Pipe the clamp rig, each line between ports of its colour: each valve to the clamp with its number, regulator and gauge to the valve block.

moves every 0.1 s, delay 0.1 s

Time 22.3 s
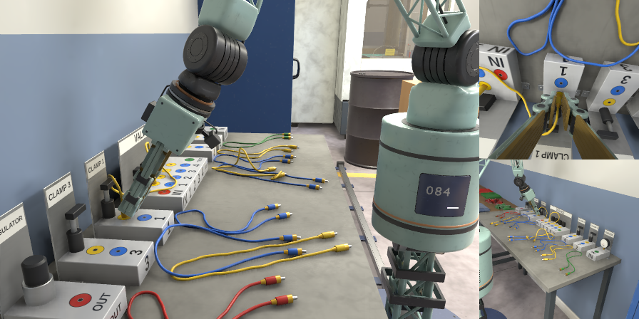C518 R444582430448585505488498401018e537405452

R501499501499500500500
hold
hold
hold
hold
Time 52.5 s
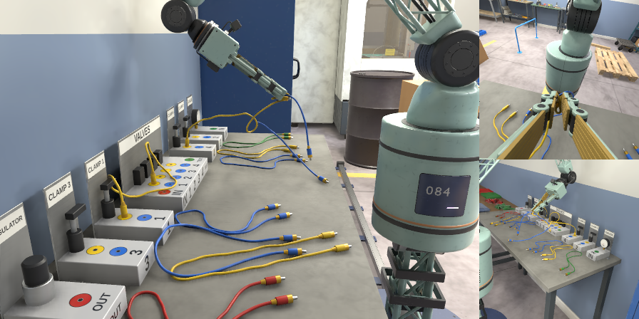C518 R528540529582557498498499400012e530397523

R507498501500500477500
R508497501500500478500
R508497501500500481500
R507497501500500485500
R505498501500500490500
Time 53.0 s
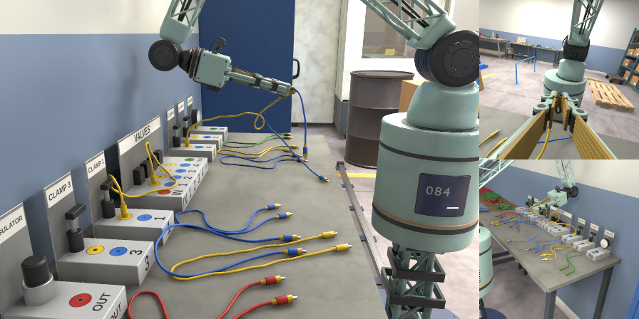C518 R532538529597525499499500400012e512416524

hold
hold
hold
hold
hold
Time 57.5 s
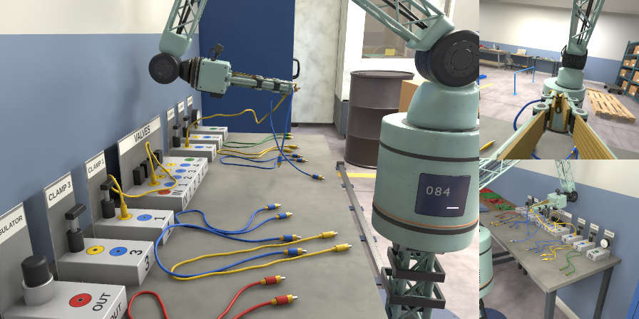C518 R533538530599517499499500400012e509421524

hold
hold
hold
hold
hold
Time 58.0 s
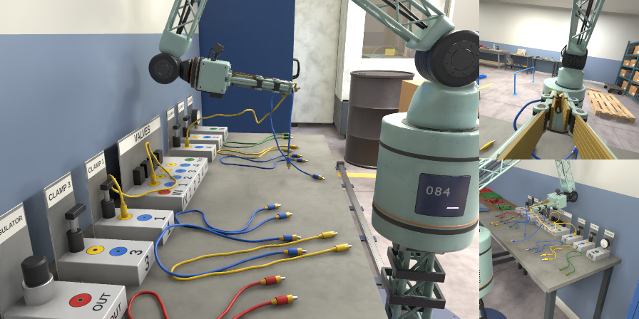C518 R533538530599517499499500400012e509421524

hold
hold
hold
hold
hold
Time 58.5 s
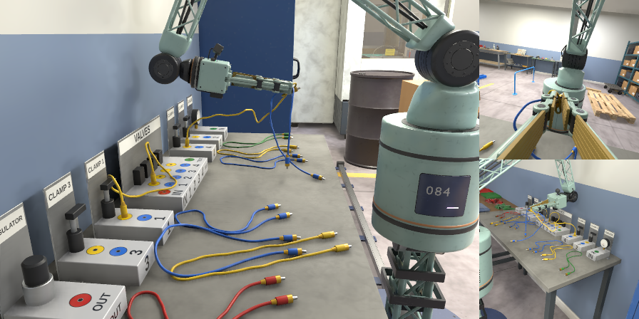C518 R533538530599517499499500400012e509421524

hold
hold
hold
hold
hold
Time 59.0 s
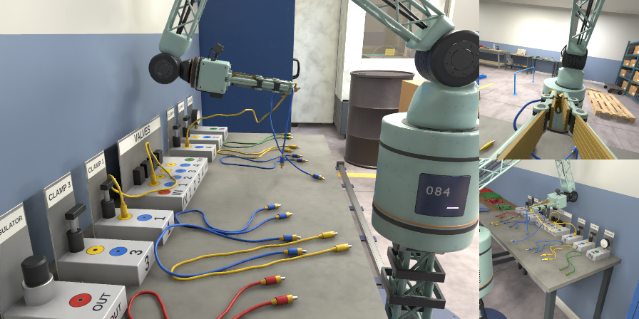C518 R533538530599517499499500400012e509421524

hold
hold
hold
hold
hold
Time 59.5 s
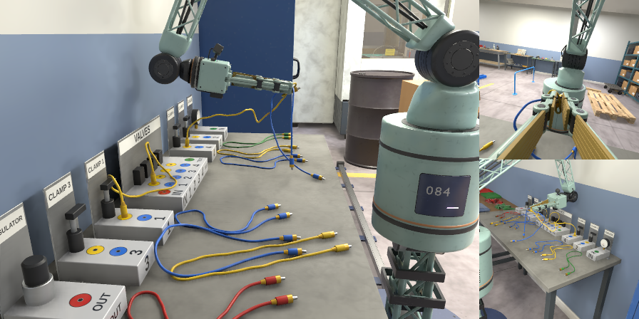C518 R533538530599517499499500400012e509421524

hold
hold
hold
hold
hold
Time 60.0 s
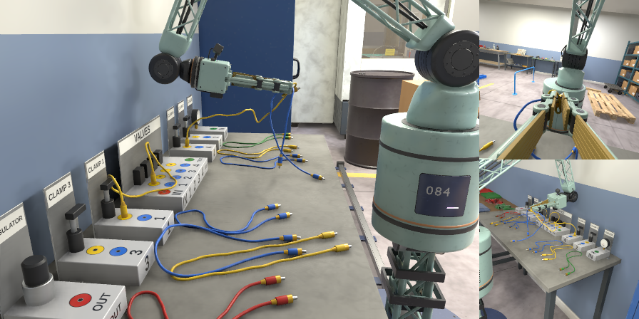C518 R533538530599517499499500400012e509421524

hold
hold
hold
hold
hold
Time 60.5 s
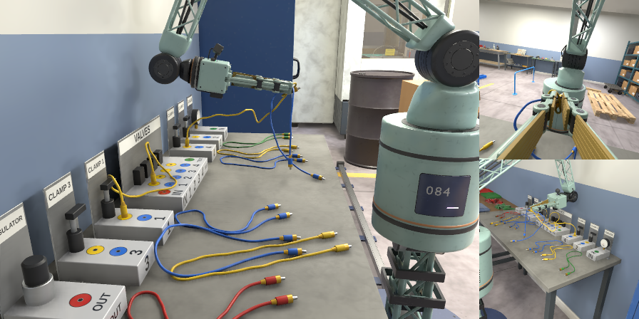C518 R533538530599517499499500400012e509421524

hold
hold
hold
hold
hold
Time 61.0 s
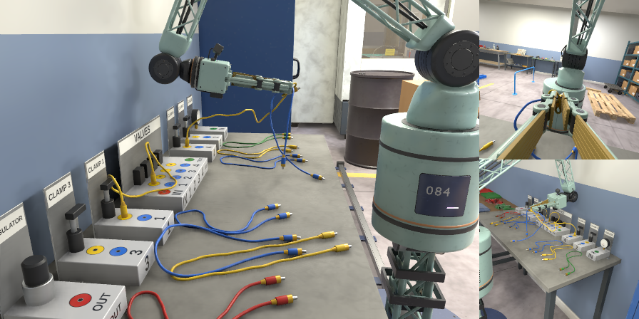C518 R533538530599517499499500400012e509421524

hold
hold
hold
hold
hold
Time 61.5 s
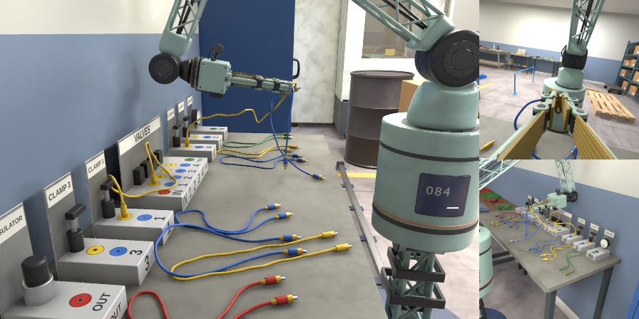C518 R533538530599517499499500400012e509421524

hold
hold
hold
hold
hold
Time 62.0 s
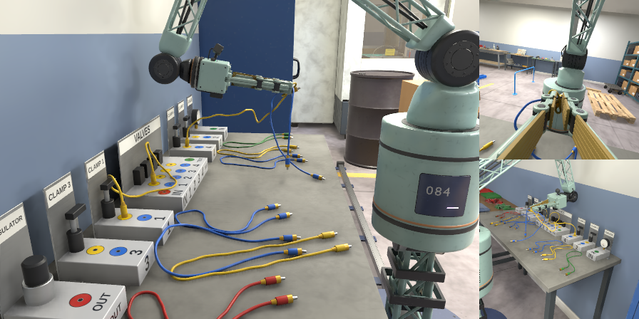C518 R533538530599517499499500400012e509421524

hold
hold
hold
hold
hold
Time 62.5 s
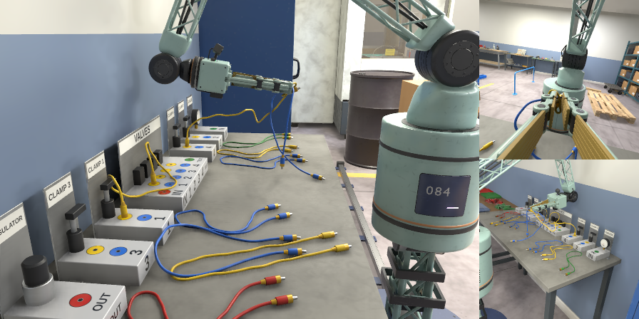C518 R533538530599517499499500400012e509421524

hold
hold
hold
hold
hold
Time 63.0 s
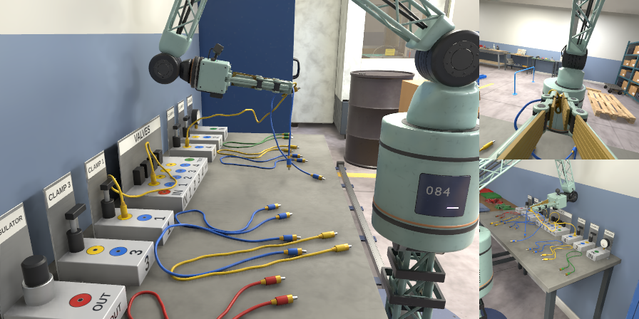C518 R533538530599517499499500400012e509421524

hold
hold
hold
hold
hold
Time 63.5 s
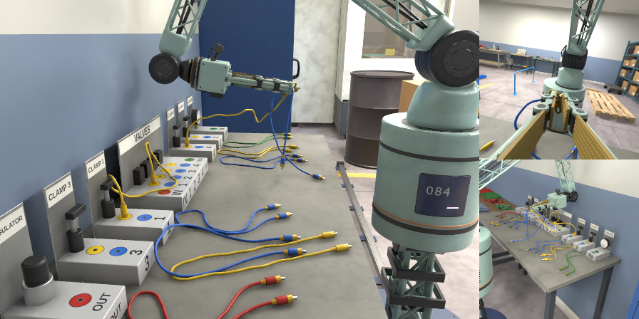C518 R533538530599517499499500400012e509421524

hold
hold
hold
hold
hold
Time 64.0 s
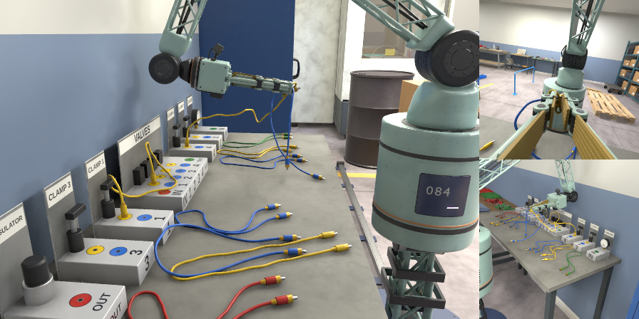C518 R533538530599517499499500400012e509421524

hold
hold
hold
hold
hold
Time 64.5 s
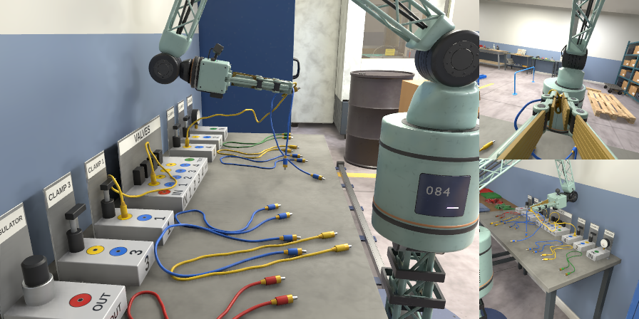C518 R533538530599517499499500400012e509421524

hold
hold
hold
hold
hold
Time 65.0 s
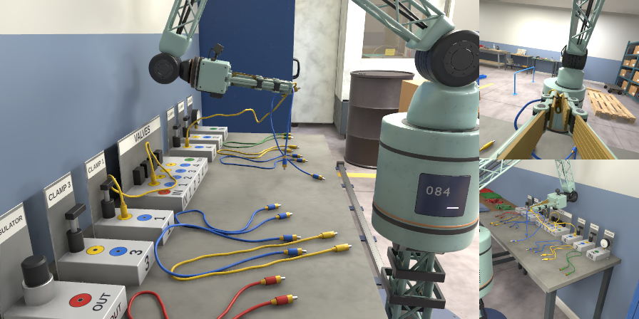C518 R533538530599517499499500400012e509421524

hold
hold
hold
hold
hold
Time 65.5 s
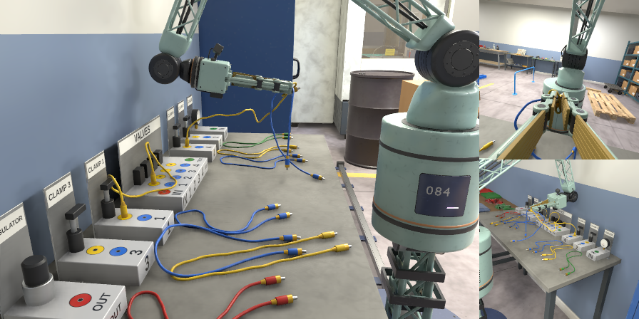C518 R533538530599517499499500400012e509421524

hold
hold
hold
hold
hold
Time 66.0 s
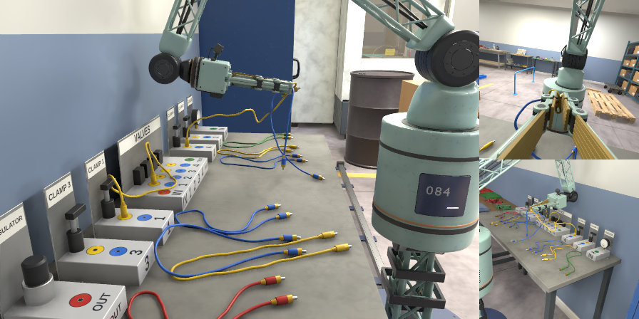C518 R533538530599517499499500400012e509421524

hold
hold
hold
hold
hold
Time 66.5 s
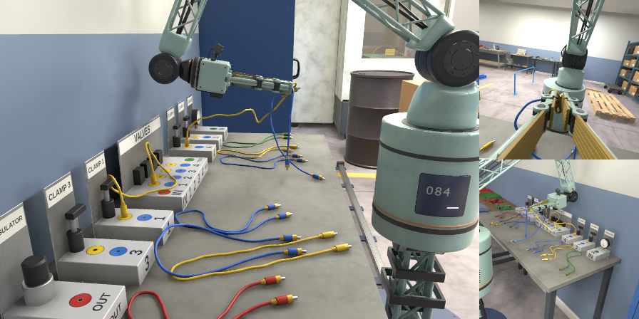C518 R533538530599517499499500400012e509421524

hold
hold
hold
hold
hold
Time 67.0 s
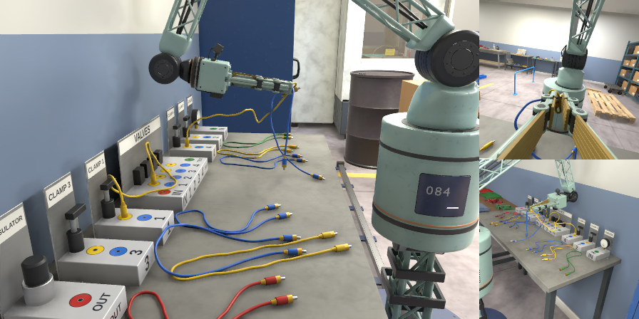C518 R533538530599517499499500400012e509421524

hold
hold
hold
R497497497500500505500
R495495493500500509500
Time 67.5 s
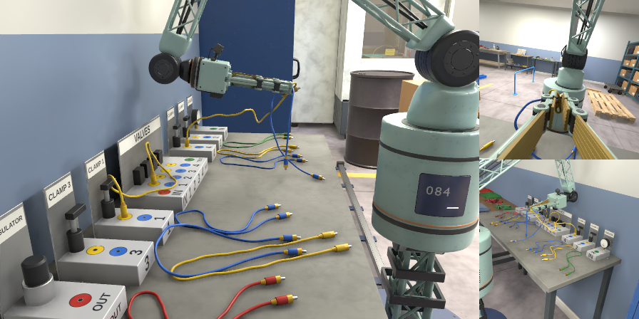C518 R533538530599517499499500400012e509421524

R493492490501500515500
R492492489500500518500
R492491489500500520500
R493491489500501521500
R494492489500501521500
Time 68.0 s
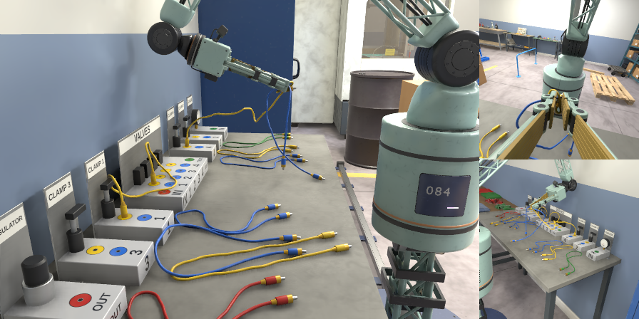C518 R529535525592540499499500400012e522405520

R495492489499501521500
R495493489499500520500
R495493489500500520500
R496493489500500520500
R496494489499501521500
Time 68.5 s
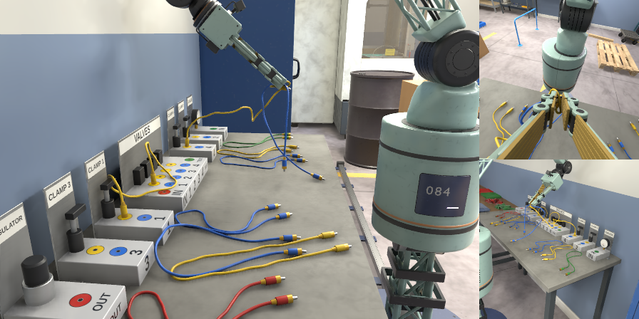C518 R526531519572569499499500400012e545384515

R497495490499501521500
R497495490499501521500
R498495490500500521500
R499496490500500521500
R500498490500500520500
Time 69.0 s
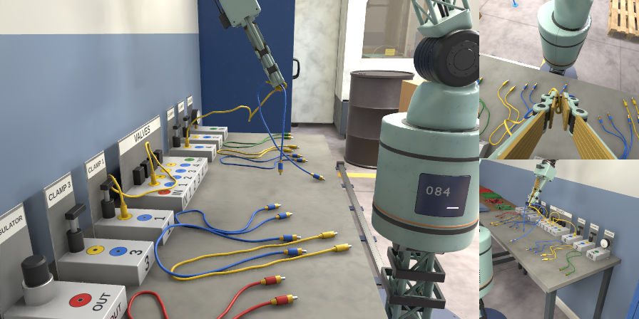C518 R524528514543590499499500400012e572368512

R500498491499500520500
R499499491499500520500
R500500490499500521500
R500502488499500521500
R500503488500500520500
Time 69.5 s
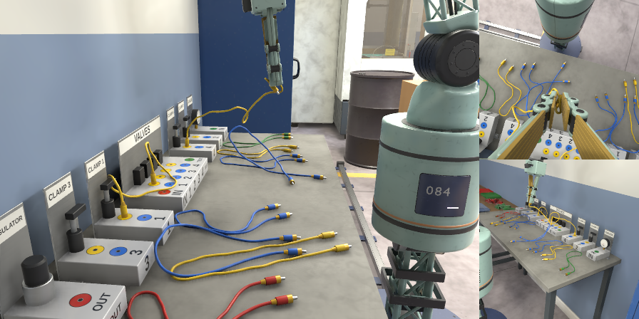C518 R524528509510600499499499400012e599359510

R499505489500500519500
R499508489499500517500
R498516492499499510500
R494525497501497502500
R491534506502497497500
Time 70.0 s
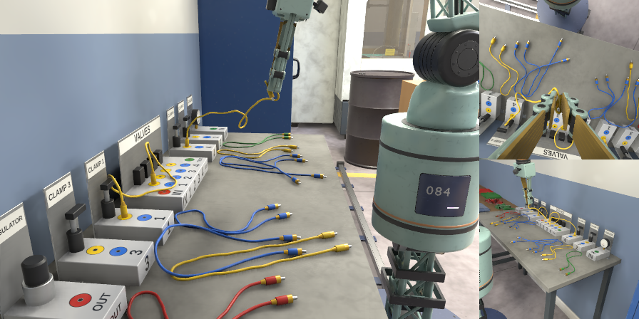C518 R523532503479598500500500400012e613356509

R491537515502498497500
R492533523
R491529528502500502500
R491527531502501502500
R490528531502502502500
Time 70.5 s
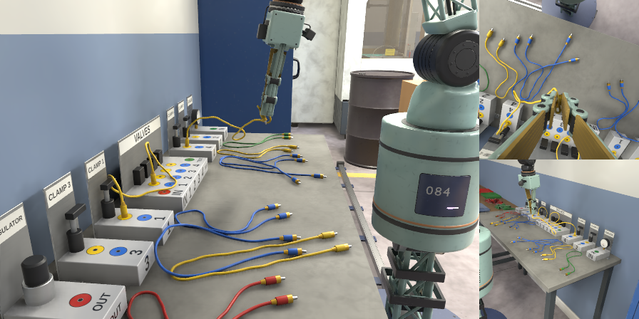C518 R518549511482598501504501400012e590361511

R490530533502502502500
R490530533501502502500
R490529531
R490526529499501501500
R489523526499501501500
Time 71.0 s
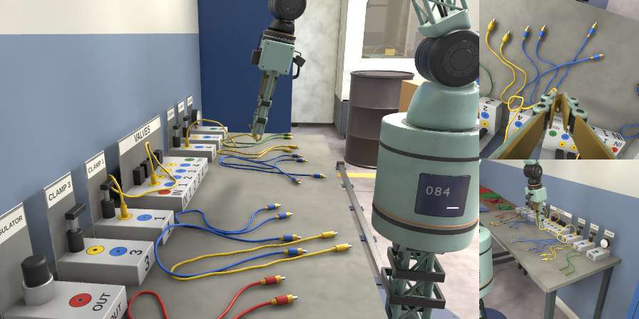C518 R514566526480598501501502400012e568371520

R490522523499501500500
R492519517499501500500
R494514512
R497510507
R498506504500500500500
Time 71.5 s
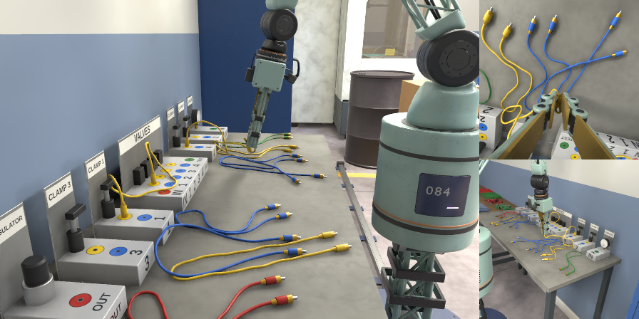C518 R510578536479598499500499400012e553380531

R499503503
R500501501
hold
hold
hold
